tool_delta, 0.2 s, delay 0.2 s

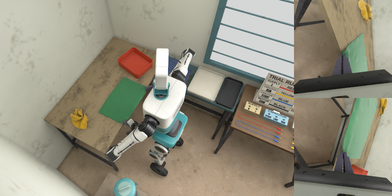R -76 1781 1188, -74 64 19, -62 -77 16, 3. L -269 1782 832, -57 64 52, -48 -77 43, 4. Base. Camera 2596, -4 85 52, 100 4 0

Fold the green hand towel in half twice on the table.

R498514499505501501502 L503514499505499499502
